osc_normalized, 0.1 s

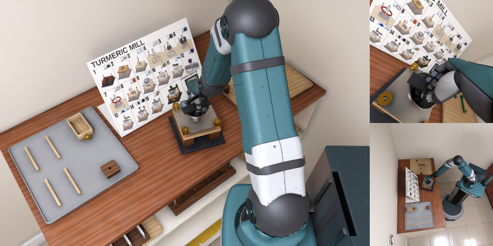R 211 -501 143, -4 -1 -100, 33 -95 0, 24, tips 15 25 125, 24 63 125, 7 65 125. Base. Camera 223 281 1029, 2 -62 -78, -100 -2 -1

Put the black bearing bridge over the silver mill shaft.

[0.000, 0.000, 0.000, 0.009, -0.024, -0.030, 0.80, 0.000, 0.000, 0.000, 0.000, 0.000, 0.000, 0.000, 0.000, 0.000, 0.000, 0.000, 0.000]
